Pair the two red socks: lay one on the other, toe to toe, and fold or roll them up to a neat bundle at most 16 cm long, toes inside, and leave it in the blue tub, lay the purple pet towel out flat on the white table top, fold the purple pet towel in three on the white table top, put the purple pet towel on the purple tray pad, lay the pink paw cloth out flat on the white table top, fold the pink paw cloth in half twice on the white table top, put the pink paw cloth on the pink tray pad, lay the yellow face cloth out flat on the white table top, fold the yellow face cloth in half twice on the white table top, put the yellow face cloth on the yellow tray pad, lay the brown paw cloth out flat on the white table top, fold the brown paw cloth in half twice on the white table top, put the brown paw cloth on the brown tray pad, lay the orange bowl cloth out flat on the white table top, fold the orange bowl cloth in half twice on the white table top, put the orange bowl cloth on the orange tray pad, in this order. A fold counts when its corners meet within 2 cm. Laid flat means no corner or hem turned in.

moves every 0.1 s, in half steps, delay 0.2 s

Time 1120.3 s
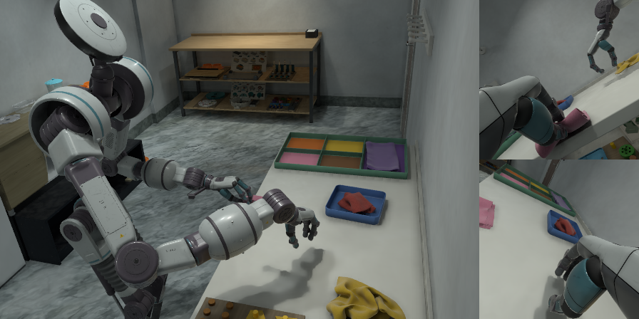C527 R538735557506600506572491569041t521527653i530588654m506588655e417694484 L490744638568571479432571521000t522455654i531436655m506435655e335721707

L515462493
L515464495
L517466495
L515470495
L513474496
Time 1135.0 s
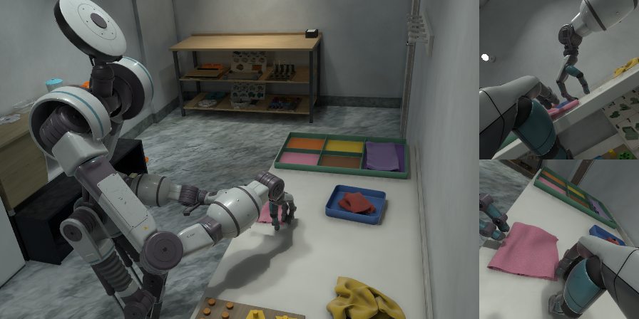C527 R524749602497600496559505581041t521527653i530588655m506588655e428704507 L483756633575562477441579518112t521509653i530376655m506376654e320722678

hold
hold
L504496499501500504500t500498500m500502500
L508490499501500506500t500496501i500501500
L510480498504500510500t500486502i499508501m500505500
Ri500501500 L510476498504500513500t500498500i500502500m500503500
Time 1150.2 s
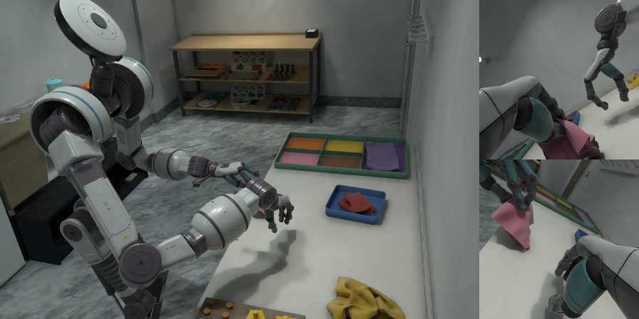C527 R520738585505600507559492581041t521527653i530588655m506588655e416701490 L498726631571567478436574520000t520449653i532433656m506424652e353721719

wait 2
L504498499501500506500
L510496498504500513500
L516492497506500521500
L518492497508500525500
L520488497509500529500
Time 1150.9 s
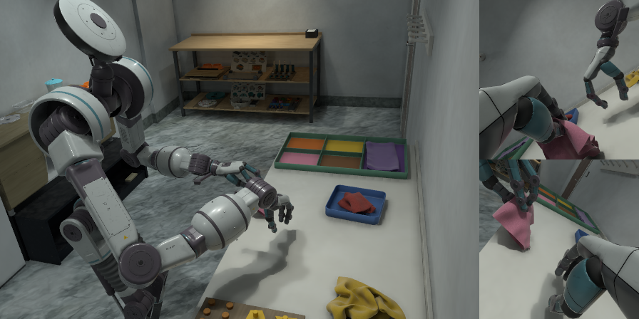C527 R520738585505600507559492581041t521527653i530588655m506588655e416701490 L500725631565573479430568522000t520449653i532433656m506424652e363719726

L522486496509500531500
L524482496510500533500
L526482497510500533500
L528480497512500532500
L529480501512500532500
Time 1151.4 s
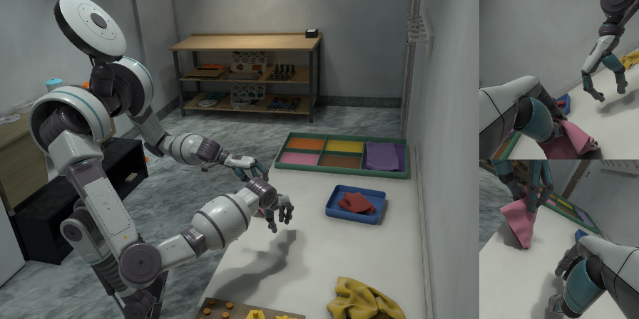C527 R520738585505600507559492581041t521527653i530588655m506588655e416701490 L505722630543589486415545526000t520449653i532433656m506424652e391714735

L531478503510500533500e608476493
L532474507510500533500
L532472511509500531500
L530474511509500529500
L524480510506500523500
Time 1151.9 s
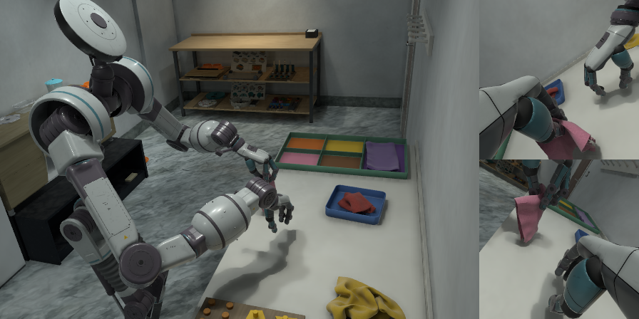C527 R520738585505600507559492581041t521527653i530588655m506588655e416701490 L511717632516599495406517529000t520449653i532433656m506424652e418708733

L517482505505500517500
L509490503
hold
hold
L500500500500500500500
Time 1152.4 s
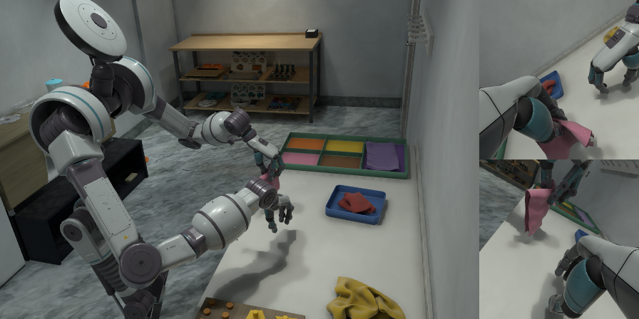C527 R520738585505600507559492581041t521527653i530588655m506588655e416701490 L515714634503600499405504530000t520449653i532433656m506424652e428706730

hold
hold
hold
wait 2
L508496513
L519492527500502500500
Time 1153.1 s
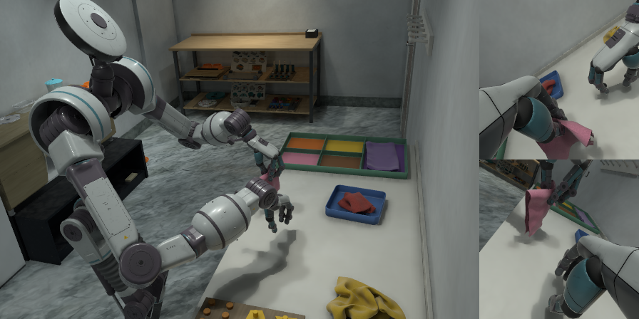C527 R520738585505600507559492581041t521527653i530588655m506588655e416701490 L515714634504600499405504530000t520449653i532433656m506424652e428706730

L530488543
L538486554500502498500
L543484561498502498500
L546486565498504498500
L547486569499504496500
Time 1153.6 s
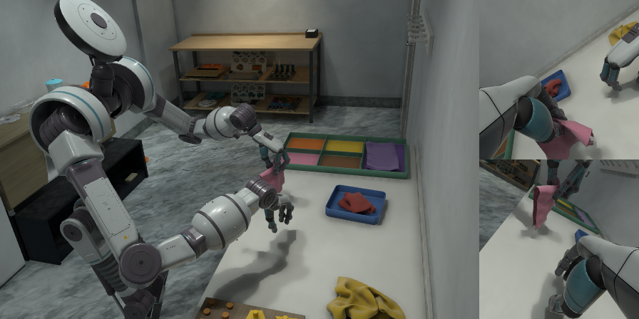C527 R520738585505600507559492581041t521527653i530588655m506588655e416701490 L523711645504600499405504531000t520449653i532433656m506424652e427700737

L547490571
L545492571500502498500
L543494570500504498500
L541498572
L541500572
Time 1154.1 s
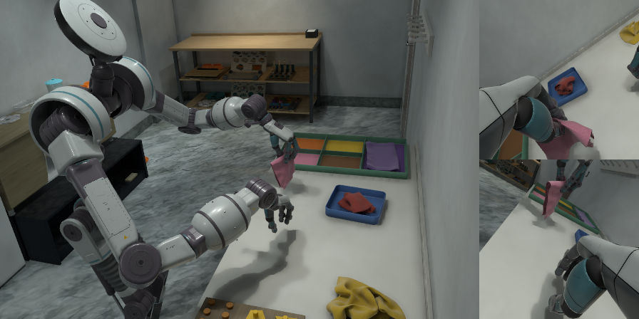C527 R520738585505600507559492581041t521527653i530588655m506588655e416701490 L535708663506600498406506535000t520449653i532433656m506424652e426691746

L539500574500502500500
L538498577
L538498577
L536498577500502500500
L536498577
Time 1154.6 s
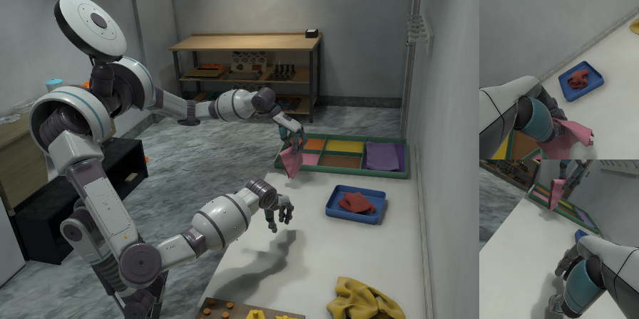C527 R520738585505600507559492581041t521527653i530588655m506588655e416701490 L544708681506600498407506536000t520449653i532433656m506424652e424685751

L536500577
L538500577502502500500
L537500575
L539500574500502500500
L539500572
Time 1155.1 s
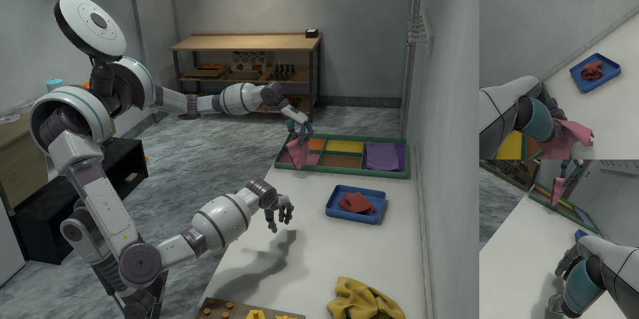C527 R520738585505600507559492581041t521527653i530588655m506588655e416701490 L555708703505600498408506538000t520449653i532433656m506424652e425678756

L541498574502502502500
L543504574503502504500
L550512577503502504500
L552520576503502504500
L545526559503502504500
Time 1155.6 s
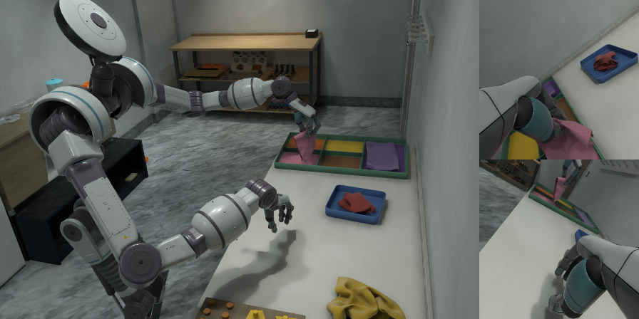C527 R520738585505600507559492581041t521527653i530588655m506588655e416701490 L566709723503600498408503540000t520449653i532433656m506424652e432675754

L531534535505500503500
L517538515
L507536505
L502524500502500500500
L500508500
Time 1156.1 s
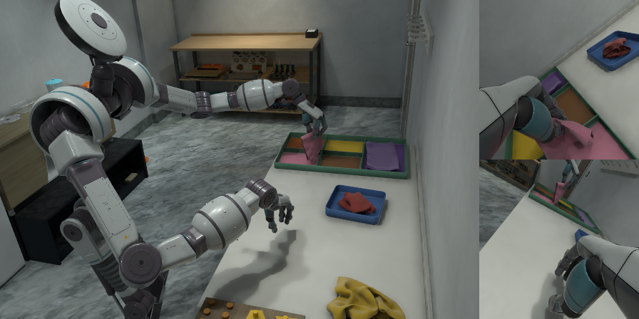C527 R520738585505600507559492581041t521527653i530588655m506588655e416701490 L573718732500600500409500541000t520449653i532433656m506424652e439676749

hold
L500500500500500500500
L500500500
hold
hold
hold
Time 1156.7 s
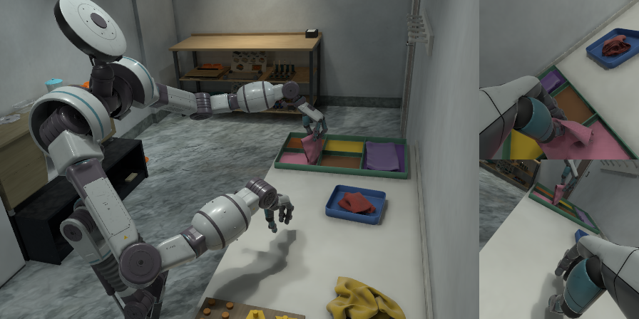C527 R520738585505600507559492581041t521527653i530588655m506588655e416701490 L573719732500600500409500541000t520449653i532433656m506424652e439677749

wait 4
L502492500
L508484501
L514476500
L518476499
L522484496
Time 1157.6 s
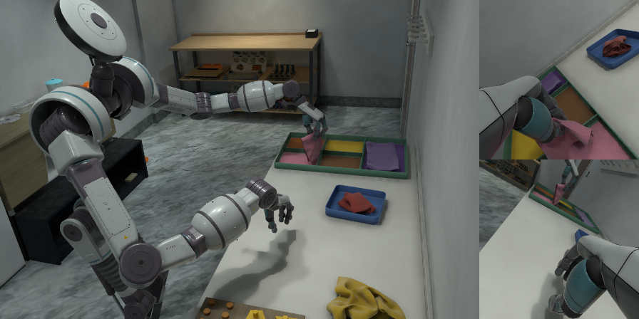C527 R520738585505600507559492581041t521527653i530588655m506588655e416701490 L574716732500600500409500541000t520449653i532433656m506424652e441676748

L528490495
L533498490
L539500489
L537502490
L530506489
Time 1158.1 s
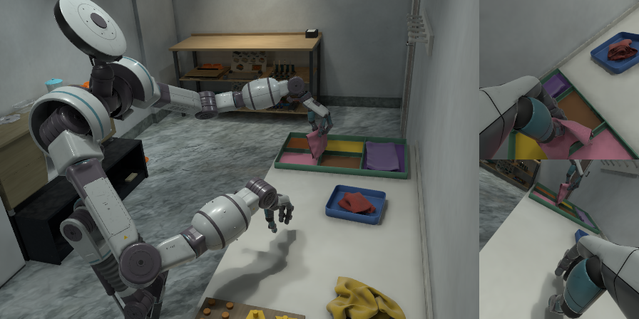C527 R520738585505600507559492581041t521527653i530588655m506588655e416701490 L580713731500600500409500541000t520449653i532433656m506424652e447675744

L523518492
L515530493
L504532499
L492524503
L477516508
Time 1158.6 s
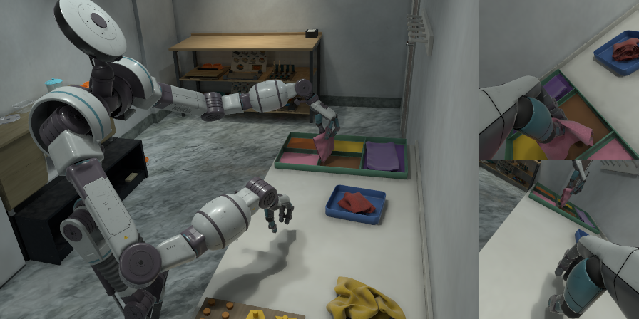C527 R520738585505600507559492581041t521527653i530588655m506588655e416701490 L588718728500600500409500541000t520449653i532433656m506424652e454675737

L466510512
L462506515500500498500
L464506512
L465508510497500496500
L466506512497500496500
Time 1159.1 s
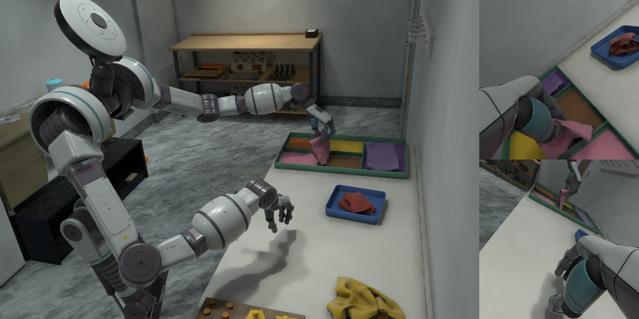C527 R520738585505600507559492581041t521527653i530588655m506588655e416701490 L581721731501600500409501541000t520449653i532433656m506424652e445678743

L465508510497500496500
L466510512497500494500
L465514510495500495500
L468516512495500493500
L468516512497500492500
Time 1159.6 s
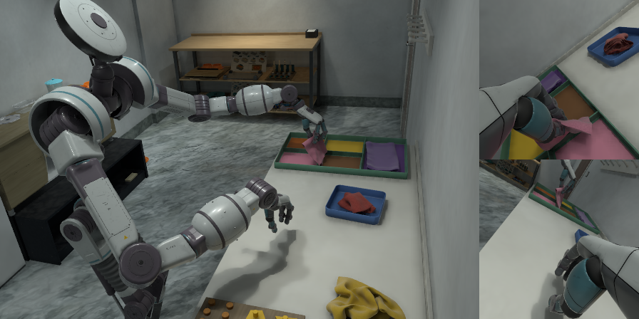C527 R520738585505600507559492581041t521527653i530588655m506588655e416701490 L572724734506600498409506541000t520449653i532433656m506424652e433680750

L467518510497500492500
L471518509497502492500
L475518508495500493500
L479516508495500493500
L485514505497500494500
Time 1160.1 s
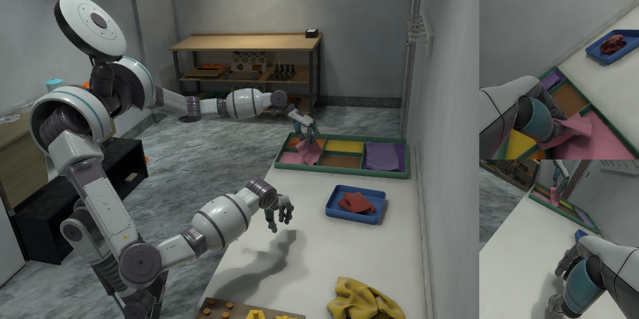C527 R520738585505600507559492581041t521527653i530588655m506588655e416701490 L564728736513599495410514541000t520449653i532433656m506424652e421683754

L492506503
hold
hold
hold
hold
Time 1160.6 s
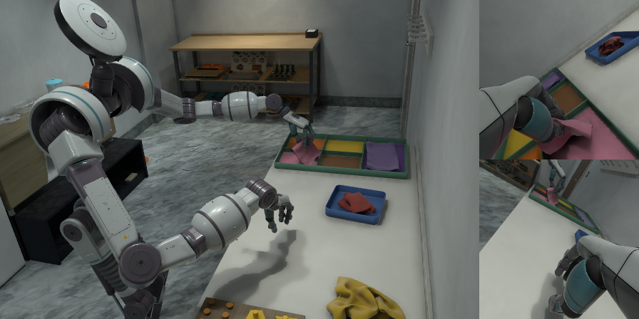C527 R520738585505600507559492581041t521527653i530588655m506588655e416701490 L562730737516598493410518540000t520449653i532433656m506424652e418684755

L494504501500500498500
L488508502497500496500
L483514505497500494500
L481516507497500492500
L477518508497500492500
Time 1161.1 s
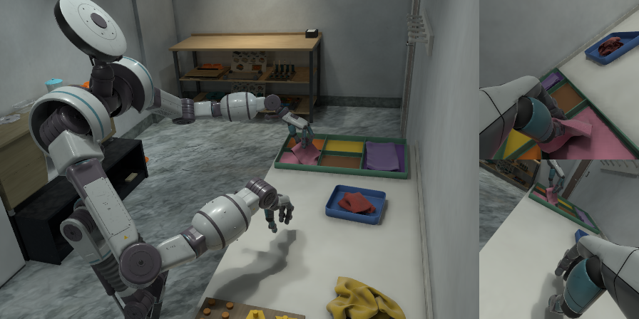C527 R520738585505600507559492581041t521527653i530588655m506588655e416701490 L560731738518598492411520540000t520449653i532433656m506424652e415685756

L475520508496500490500
L475522508496500490500
L477524508494500491500
L481522505494500491500
L481522507497500492500
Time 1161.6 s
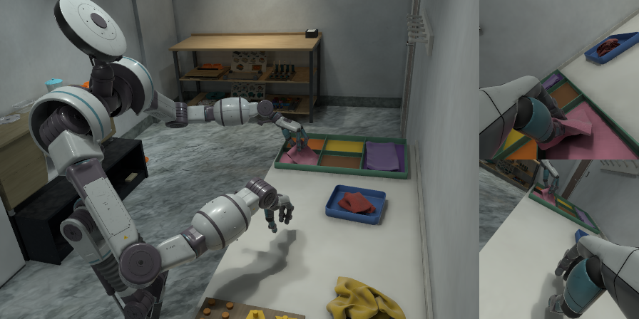C527 R520738585505600507559492581041t521527653i530588655m506588655e416701490 L554736740526596488413529539000t520449653i532433656m506424652e406690755

L485516507499500494500
L488512502497500496500
L494506501
hold
L500500500
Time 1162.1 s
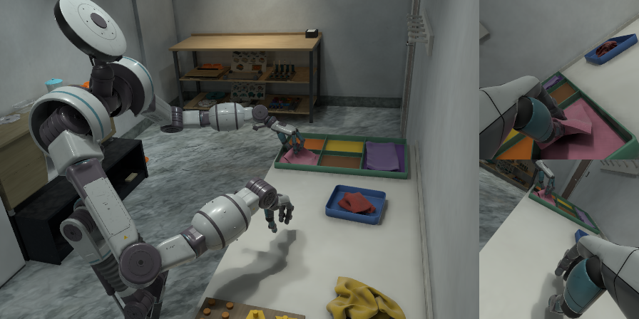C527 R520738585505600507559492581041t521527653i530588655m506588655e416701490 L550740741531594486414534538000t520449653i532433656m506424652e401694753

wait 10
L498502500500500498500
L496506501499500496500
L492510501499500494500
L492512503497500492500
L492514503497500492500e486514490
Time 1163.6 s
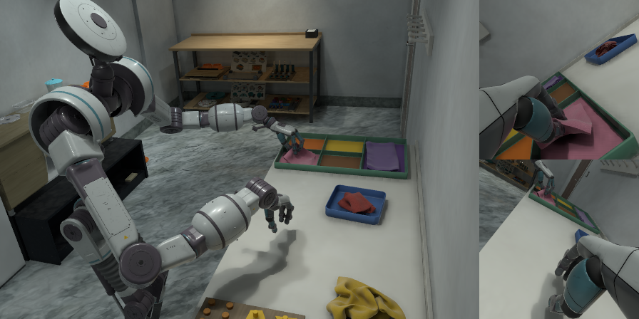C527 R520738585505600507559492581041t521527653i530588655m506588655e416701490 L550741741532594486415535538000t520449653i532433656m506424652e399695753

L492518503497500494500
L492516501497500494500
L492516501
L494510503500500498500
L496506501
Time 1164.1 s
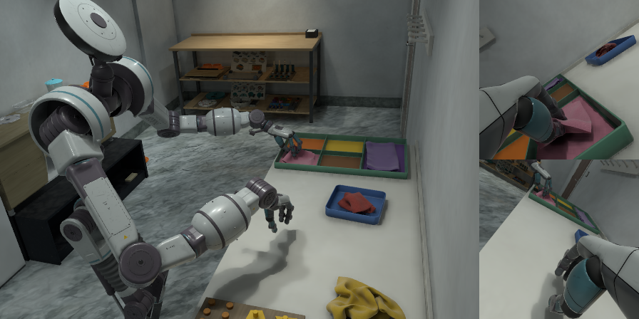C527 R520738585505600507559492581041t521527653i530588655m506588655e416701490 L548745741538591483417541537000t520449653i532433656m506424652e396699750

L498506500
hold
hold
hold
L502500498
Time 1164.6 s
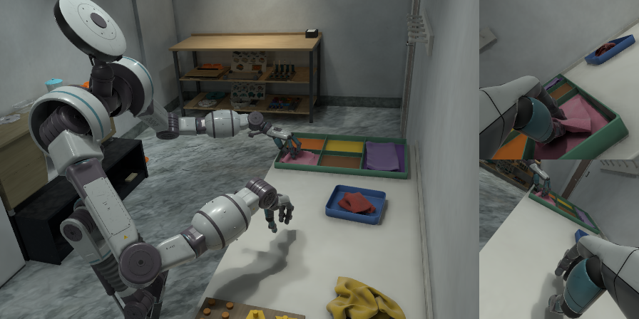C527 R520738585505600507559492581041t521527653i530588655m506588655e416700490 L547746742538591483417542537000t520449653i532433656m506424652e395700749

L502498498501500504500t505475490i497521491m500504500
L504498497503500506500t503493496i498506497m500503501
L504496499503500508500t502503499i498499498m500506502
L502498500504500510500t501509500i497493499m500502502
L500496498504500510500t502506501i498496498m500504501
L500496498506500509500t502508501i498493499m500498500
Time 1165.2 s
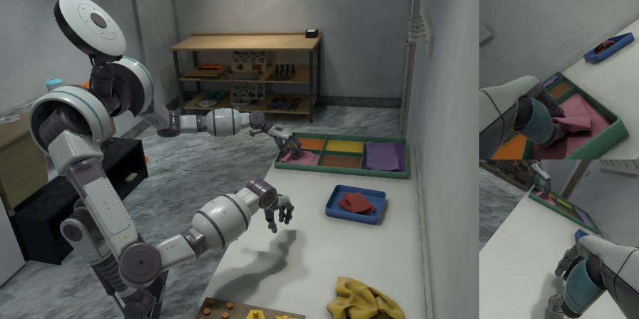C527 R520738585505600507559492581041t521527653i530588655m506588655e416700490 L548746741533593485415537538002t520452652i531431655m506428654e397696752

L500496498506500511500t501503501i499498500m500499500
L498494500506500513500t500504500i500495501m500494500
L494492501506500513500t500501500i501499501m500497500
L490488502504500511500t500504500i501496500m500495500
L488486502504500510500t500501500i500499500m500499500
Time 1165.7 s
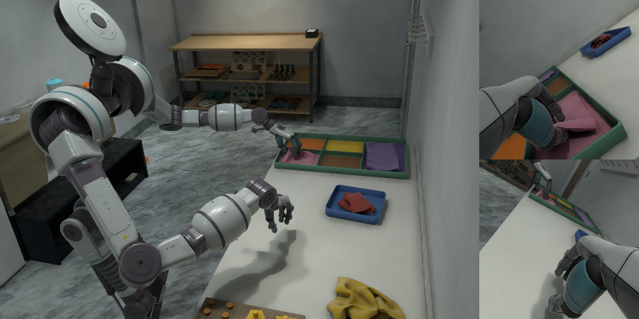C527 R520738585505600507559492581041t521527653i530588655m506588655e416700490 L547745741525596489412527539014t522459653i529425655m506425654e400692755

L489482504504500510500t500504500i500496500m500496500
L487480504504500510500t500501500i500499500m500499500
L489474504504500510500t500504500i500496500m500496500
L490470502504500510500t500507500i500494500m500494500
L500462500504500510500t500510500i500490500m500491500
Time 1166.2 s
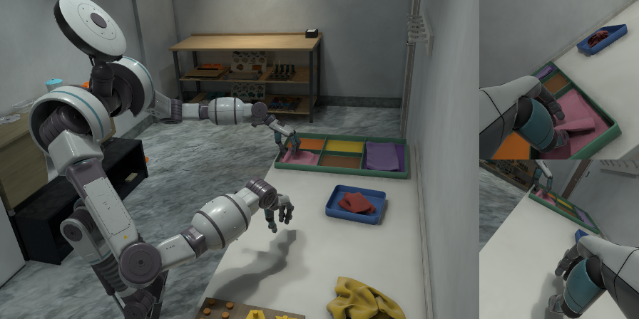C527 R520738585505600507559492581041t521527653i530588655m506588655e416700490 L543740742515599493410517540022t522463653i530421655m506421654e400683761

L513462496504502510500t500509500i500491500m500491500
L531462491504502510500
L542470485504500510500
L548476483503500508500
L548486483503500508500
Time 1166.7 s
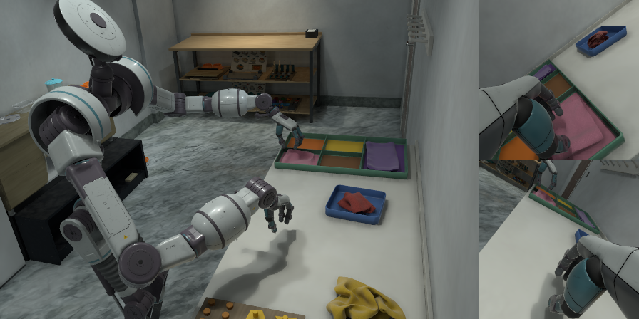C527 R520738585505600507559492581041t521527653i530588655m506588655e416700490 L548731741507600497409508541043t521474653i530410655m506410654e409677763

L540492487
L529494491
L513496496
L504498497
hold
